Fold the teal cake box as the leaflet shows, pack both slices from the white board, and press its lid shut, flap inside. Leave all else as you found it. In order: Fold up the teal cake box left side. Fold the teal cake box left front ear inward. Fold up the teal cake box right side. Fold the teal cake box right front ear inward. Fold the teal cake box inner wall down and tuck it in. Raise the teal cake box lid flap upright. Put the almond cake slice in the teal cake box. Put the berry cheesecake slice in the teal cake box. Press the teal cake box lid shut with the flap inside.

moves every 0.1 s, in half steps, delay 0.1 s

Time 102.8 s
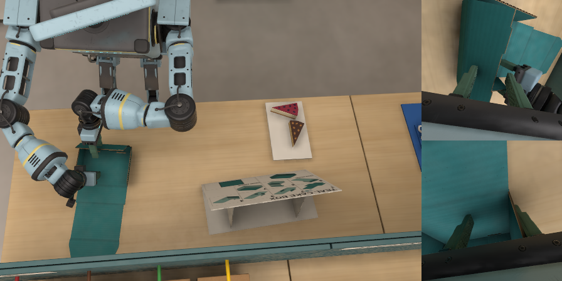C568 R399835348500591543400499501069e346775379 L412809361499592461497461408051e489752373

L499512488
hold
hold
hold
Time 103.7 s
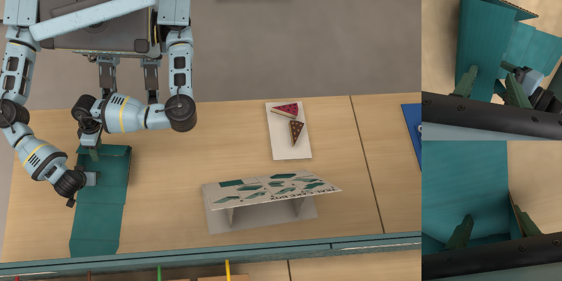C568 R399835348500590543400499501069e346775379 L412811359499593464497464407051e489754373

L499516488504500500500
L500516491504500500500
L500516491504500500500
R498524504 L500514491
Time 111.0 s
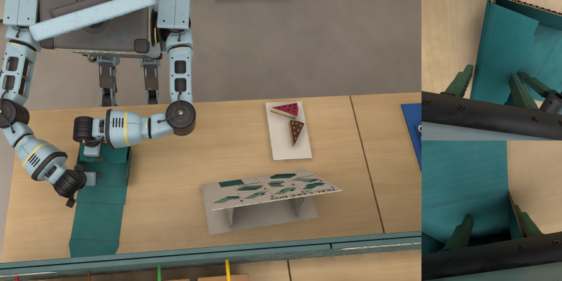C568 R399835348500591542400499502069e345775379 L412821366501600505497505400066e488764374

L499504502500500500500
L499504502497500501500
hold
hold
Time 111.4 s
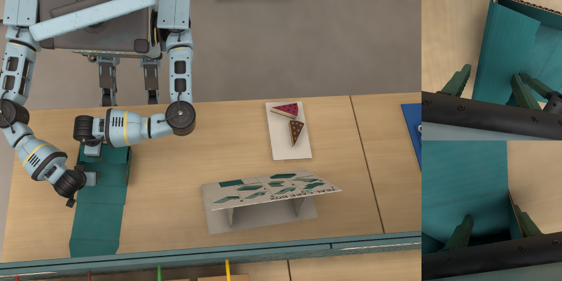C568 R399835348500591542400499501069e345775379 L412821367501600503497503400072e489764374

hold
L498508495497500501493
L496512491496502500487
L496514491497502501500
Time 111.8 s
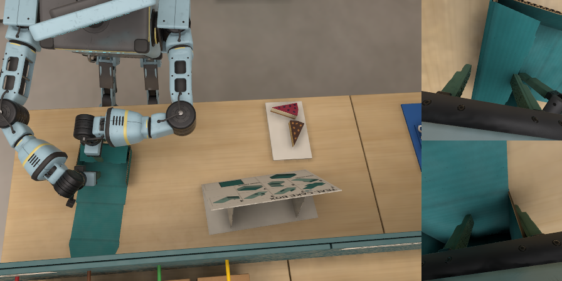C568 R399835348500591542400499501069e345775379 L412822366501600500497500400059e488764374

L498514495499500502496
L500516496
L501520498500500500495
L502522501
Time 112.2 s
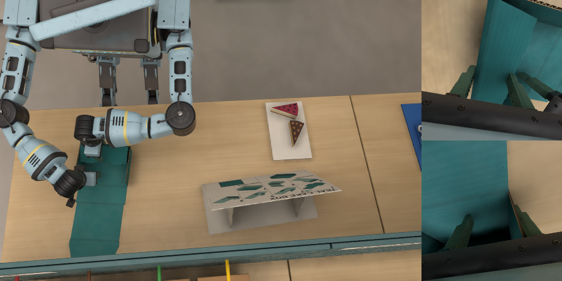C568 R399835348500591542400499501069e345775379 L412824366500600500497500400053e488765374

L502522501500500500495e500504500
L502518501
L501516498503500499495
R498524504 L502518501503500499500
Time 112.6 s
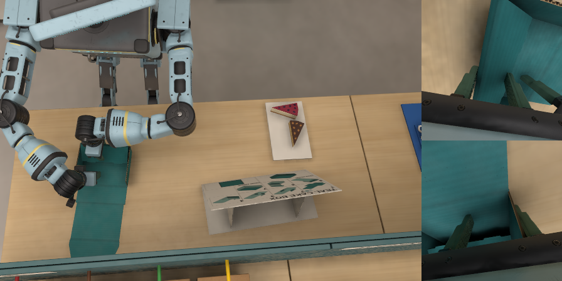C568 R399835348500591542400499501069e345775379 L412827367500600500496500400045e488766374

L502520501
hold
L503508499
L503504499500500500497
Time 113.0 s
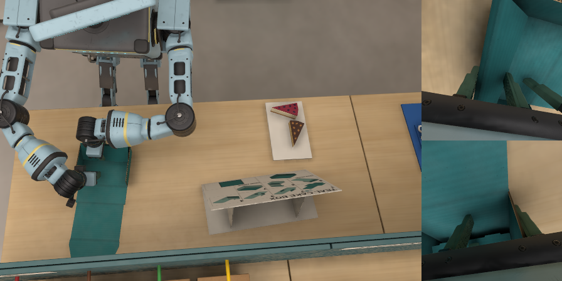C568 R399835348500591542400499501069e345775379 L412829367500600500496500400044e488767374

L503504499500500500509
hold
L501504498502500501493
L500506500
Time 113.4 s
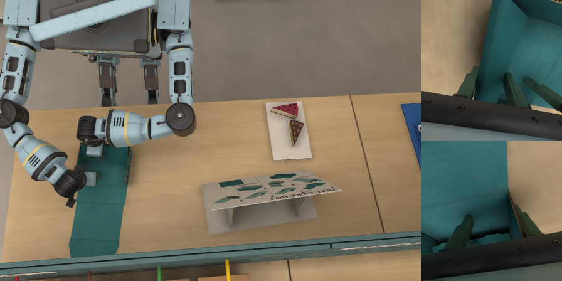C568 R399835348500591542400499501069e345775379 L412829367500600499496499400042e489767374

L501508503501500498490
L501512503
L500516500500500500490
L501514503
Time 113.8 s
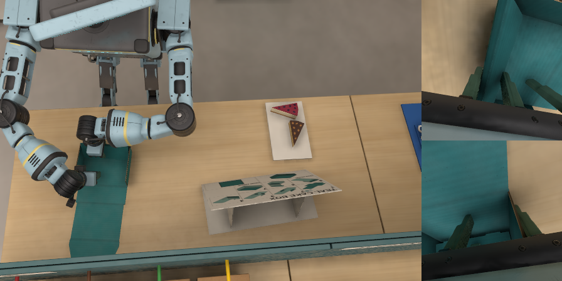C568 R399835348500591542400499501069e345775379 L412830369501600500496500400028e488768374

L502512501500498500492
L502514501
L502514501
hold
